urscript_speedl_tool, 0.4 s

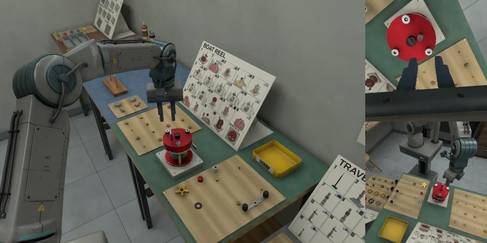R -80 550 747, 0 100 -1, -100 -1 -5, 27. Camera 731, -3 61 79, 100 5 0

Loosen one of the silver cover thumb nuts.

speedl(in_tool([-0.007, 0.010, 0.084, 0.00, 0.00, 0.05]), a=5)
rq_move(192)
